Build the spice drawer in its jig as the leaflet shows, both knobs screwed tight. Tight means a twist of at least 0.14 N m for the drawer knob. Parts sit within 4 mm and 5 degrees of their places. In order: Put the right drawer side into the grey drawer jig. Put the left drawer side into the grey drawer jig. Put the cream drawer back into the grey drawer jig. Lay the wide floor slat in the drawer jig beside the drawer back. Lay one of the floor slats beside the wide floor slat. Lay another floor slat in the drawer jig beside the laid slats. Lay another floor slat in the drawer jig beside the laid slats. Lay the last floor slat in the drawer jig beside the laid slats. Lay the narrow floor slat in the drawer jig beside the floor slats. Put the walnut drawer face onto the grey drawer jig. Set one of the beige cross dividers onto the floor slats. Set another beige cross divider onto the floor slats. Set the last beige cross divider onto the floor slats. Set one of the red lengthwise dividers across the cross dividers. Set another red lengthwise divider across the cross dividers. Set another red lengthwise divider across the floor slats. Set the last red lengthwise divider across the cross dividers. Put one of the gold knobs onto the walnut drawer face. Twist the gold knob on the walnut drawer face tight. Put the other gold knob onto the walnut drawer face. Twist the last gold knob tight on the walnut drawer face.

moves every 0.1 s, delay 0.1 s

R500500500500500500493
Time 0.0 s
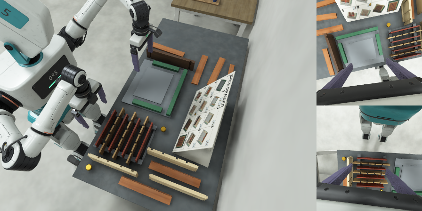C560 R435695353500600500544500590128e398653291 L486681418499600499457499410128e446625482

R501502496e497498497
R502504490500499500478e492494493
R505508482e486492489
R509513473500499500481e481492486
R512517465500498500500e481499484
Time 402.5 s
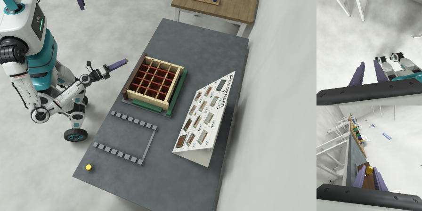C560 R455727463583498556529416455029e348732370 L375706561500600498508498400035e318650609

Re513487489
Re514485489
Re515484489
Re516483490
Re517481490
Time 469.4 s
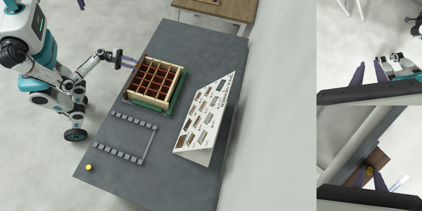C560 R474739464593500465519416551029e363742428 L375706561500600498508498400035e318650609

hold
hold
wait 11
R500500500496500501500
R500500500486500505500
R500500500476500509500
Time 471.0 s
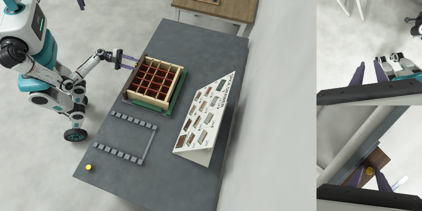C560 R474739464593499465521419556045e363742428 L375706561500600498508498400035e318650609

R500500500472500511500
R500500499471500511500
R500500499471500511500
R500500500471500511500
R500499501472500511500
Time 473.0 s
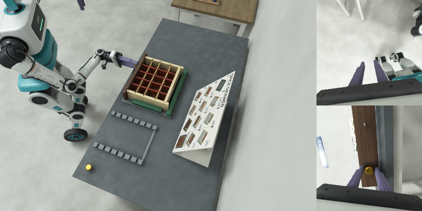C560 R473740462594500466505599513045e371738422 L375706561500600498508498400035e318650609

R500500500471500511500
R500501500472500510500
R500501500472499511500
R501500500471500511500
R500499500475500509500
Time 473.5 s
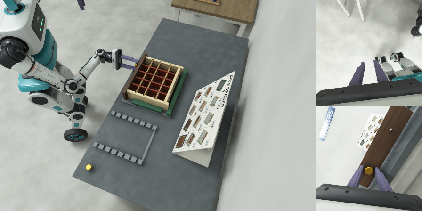C560 R473740462594500466487593464045e373737420 L375706561500600498508498400035e318650609

R500501500486500505500
R500500500496500502500
hold
hold
hold
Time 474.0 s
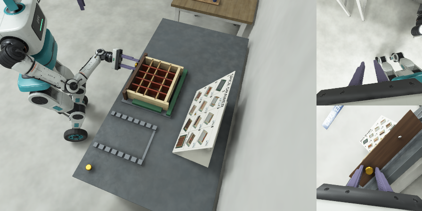C560 R473739462594501466481584449045e375736420 L375706561500600498508498400035e318650609

hold
hold
R500500500500500500497
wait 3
R500500500500500500497
hold
R500500500500500500497
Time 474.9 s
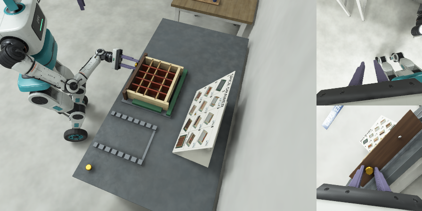C560 R473739462594501466481584449039e375736420 L375706561500600498508498400035e318650609

hold
R500500500500500500497
hold
R500500500500500500497
hold
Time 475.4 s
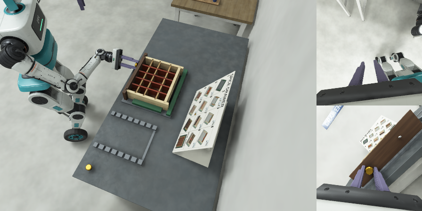C560 R473739462594501466481584449033e375736420 L375706561500600498508498400035e318650609

R500500500500500500497
hold
R500500500500500500497
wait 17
R500500500505500498500
R500500500519500493500
R500500500531500488500
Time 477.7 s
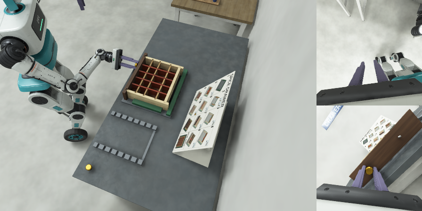C560 R473739462594500466483587454029e374736420 L375706561500600498508498400035e318650609

R500500500536500486500
R500500500537500486500
R500500500537500486500
R500500500537500486500
R500500500537500486500
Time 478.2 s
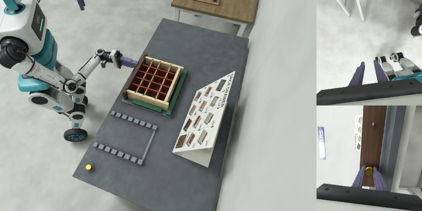C560 R473740462594500466505599513029e370739422 L375706561500600498508498400035e318650609

R500500500537500486500
R500500500534500487500
R500500500492500503500
hold
hold
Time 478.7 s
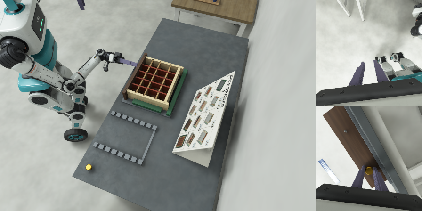C560 R473740463594499466520583553030e368740424 L375706561500600498508498400035e318650609

hold
hold
R500500500500500500516
hold
hold
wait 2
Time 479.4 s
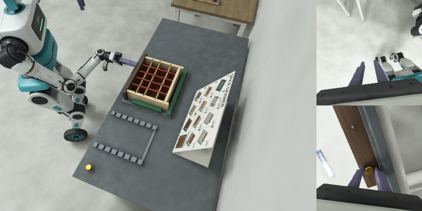C560 R473740463594499466517587546045e368740423 L375706561500600498508498400035e318650609

hold
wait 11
R500500500497500501500
R500500500487500505500
R500500500477500509500
R500500500472500511500
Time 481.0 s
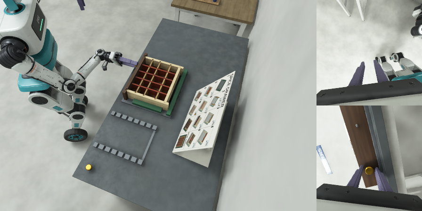C560 R473740463594499466513593534045e368740423 L375706561500600498508498400035e318650609

R500500500471500511500
R500500500471500511500
R500500500472500511500
R500500500472500511500
R500500500471500511500
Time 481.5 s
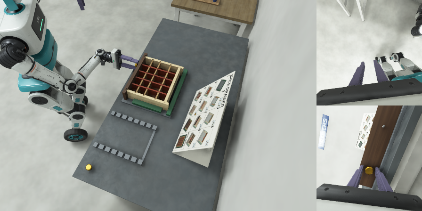C560 R473740462594500466491596475045e371738421 L375706561500600498508498400035e318650609

R500500500474500510500
R500500500485500505500
R500500500
hold
R500500500500500500500
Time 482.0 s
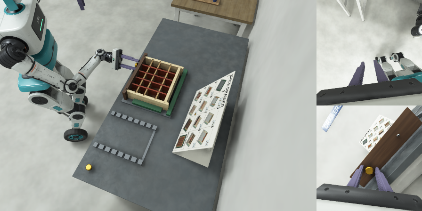C560 R473739462594500466483586452045e372737421 L375706561500600498508498400035e318650609

hold
hold
hold
R500500500500500500497
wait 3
R500500500500500500497
hold
R500500500500500500497
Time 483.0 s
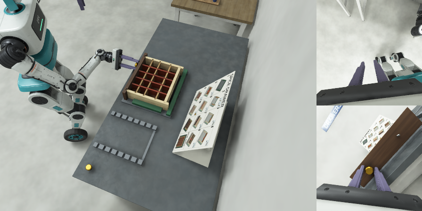C560 R473739462594500466483586452039e372737421 L375706561500600498508498400035e318650609

hold
R500500500500500500497
hold
R500500500500500500497
hold
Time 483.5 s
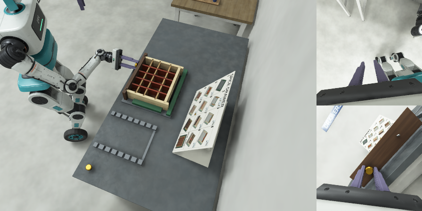C560 R473739462594500466483586452033e372737421 L375706561500600498508498400035e318650609

R500500500500500500497
hold
R500500500500500500497
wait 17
R500500500501500500500
R500500500505500499500
R500500500509500497500
R500500500510500496500
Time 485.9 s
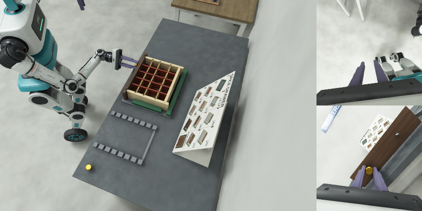C560 R473740462594501466484588456030e372738421 L375706561500600498508498400035e318650609

R500500500500500500500
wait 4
R500500500499500500516
hold
hold
hold
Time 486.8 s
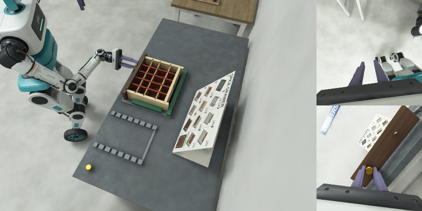C560 R473740462594500466485590458029e372738421 L375706561500600498508498400035e318650609

hold
hold
hold
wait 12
R493499502
R485499504
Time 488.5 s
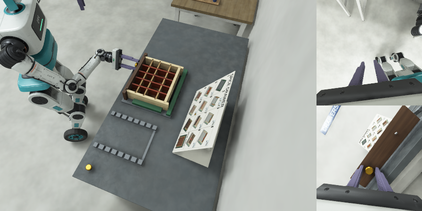C560 R473739462594500466484589458045e372738421 L375706561500600498508498400035e318650609

R474498504500500501500
R468497500501500502500
R471497482502500506500
R478496463503500510500
R482495454504500512500
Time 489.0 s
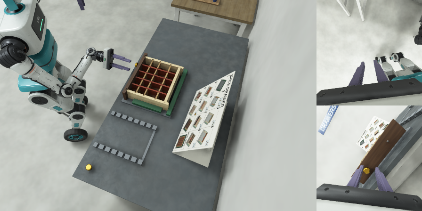C560 R459738458594508467479589460045e365742416 L375706561500600498508498400035e318650609

R482495453504501512500e489500461
R481494454504501512500
R481494453504501512500
R482494452504501512500
R484495452504501512500
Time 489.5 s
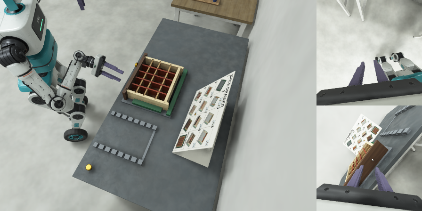C560 R448735433590532469458584466045e358742395 L375706561500600498508498400035e318650609

R485495453504500512500
R485495453504500512500
R485496452504501512500
R485497453504501512500
R486498454504501513500
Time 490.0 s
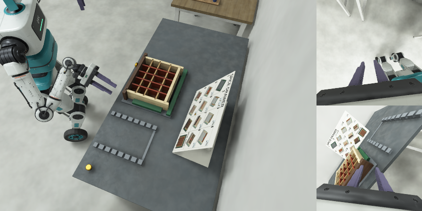C560 R439733404579555473438574473045e349732370 L375706561500600498508498400035e318650609

R487498454504500513500
R487497454504500513500
R486496454504500513500
R486496453505501512500
R486496452505501512500e488491491
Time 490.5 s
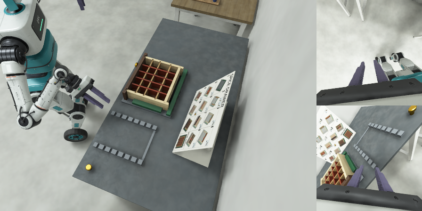C560 R433731382565573478424561477045e342723359 L375706561500600498508498400035e318650609

R486496451504500513500
R487498451504500513500e491478483
R489500452504500513500e490467477
R492501453503500513500
R493501453504501513500e503475486
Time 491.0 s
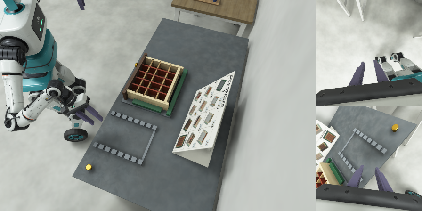C560 R426730355545588485411542481045e336713351 L375705561500600498508498400035e318650609

R493501453504501513500e503469484
R493501451504500513500
R494502450504500513500
R494503451504500513500
R494503453503500513500
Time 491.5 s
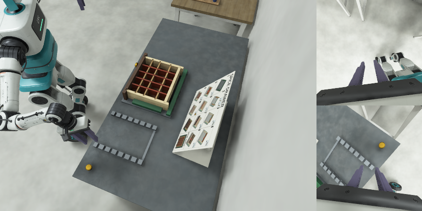C560 R422731329521597494403520484045e339697343 L375706561500600498508498400035e318650609

R494503456503500512500
R494504459503500511500
R495510464502500508500
R497515471500501505500
R500519481
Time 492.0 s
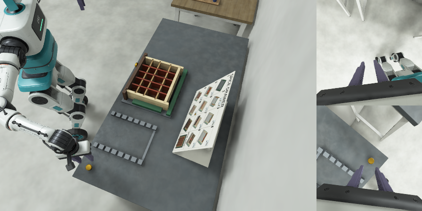C560 R419735308502600500401502484045e350668341 L375706561500600498508498400035e318650609

R502520489499500501500
R501515494
R500509497
R500504499
hold
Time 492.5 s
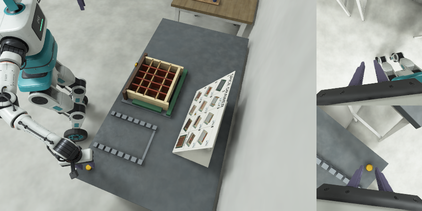C560 R419742304500600500401500484045e357662344 L375706561500600498508498400035e318650609

hold
hold
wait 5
R500504500
R499508500501500500500
R499511500
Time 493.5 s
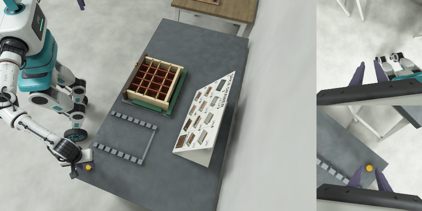C560 R419743304500600500401500484045e357663344 L375706561500600498508498400035e318650609

R500512500
R500511501
R500509500
R500507500
R500505500
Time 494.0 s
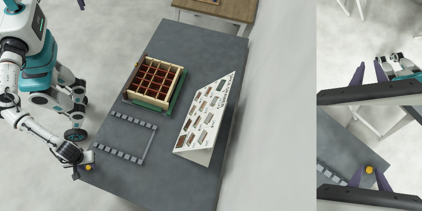C560 R419749304500600500401500484045e358664344 L375706561500600498508498400035e318650609

R500503501
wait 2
R500500500500500500460
R500500500500500500460
R500500500500500500460
hold
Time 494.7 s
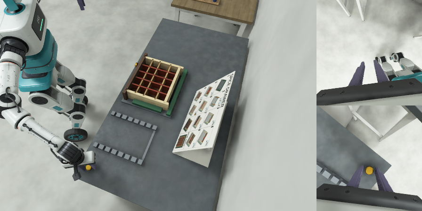C560 R419750304500600500401500484045e359664344 L375706561500600498508498400035e318650609

hold
R500500500500500500471
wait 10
R500492501
R499484502
R499477507499499499500
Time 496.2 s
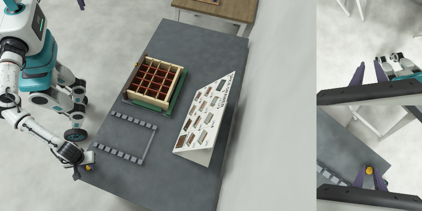C560 R419749304500600500401500484029e358664344 L376706561500600498508498400035e318650609

R499473511497498498500e473520489
R501477515495497496500
R501486517493496494500e475557496
R502492519491495493500
R502495520489494492500
